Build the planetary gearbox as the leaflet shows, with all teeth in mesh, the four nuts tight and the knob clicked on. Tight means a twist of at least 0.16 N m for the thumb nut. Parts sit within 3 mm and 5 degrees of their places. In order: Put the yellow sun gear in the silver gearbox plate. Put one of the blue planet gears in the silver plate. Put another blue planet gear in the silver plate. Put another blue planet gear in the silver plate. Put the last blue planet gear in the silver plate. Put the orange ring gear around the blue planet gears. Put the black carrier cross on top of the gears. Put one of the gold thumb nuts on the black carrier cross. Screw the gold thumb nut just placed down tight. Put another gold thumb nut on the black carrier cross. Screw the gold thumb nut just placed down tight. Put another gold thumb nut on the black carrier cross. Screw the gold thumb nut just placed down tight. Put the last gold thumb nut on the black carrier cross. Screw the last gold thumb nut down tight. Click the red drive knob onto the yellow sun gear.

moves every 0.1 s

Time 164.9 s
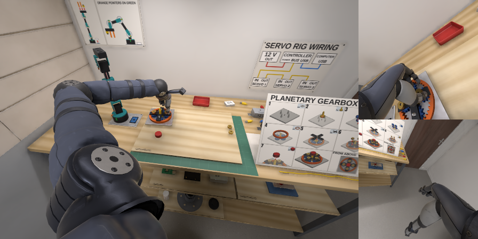C540 R632572195500600500579500562096t515488623i521606624m504606625r487607622l472604602e562521117 L482625417501600499494499400017t520477625i516432625m506456574r490459566l479461560e419557342 E552540

L480500505t493497499
L482501504t491494499
R499499502 L487501490t493490498
L496501473t498494499
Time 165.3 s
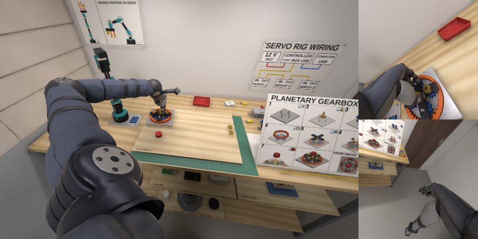C540 R632571195500600500579500562096t515488623i521606624m504606625r487607622l472604602e563521117 L476625416501600500494500400016t513475624i516432626m506456574r490459566l479461560e416554339 E552540

R501501498 L506499476t502499500
L512499489
L515501498t502502501
L518501499t501501500
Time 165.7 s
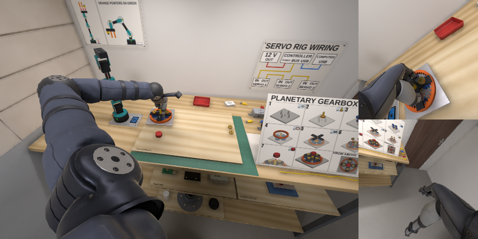C540 R632571194500600500579500562096t515488623i521606624m504606625r487607622l472604602e563521117 L478625411500600500495500400017t514474624i514428626m506456574r490459566l479461560e415553339 E552540

L519500497i501505499
L517500498
L511499511i501510498
L504499525i501508499
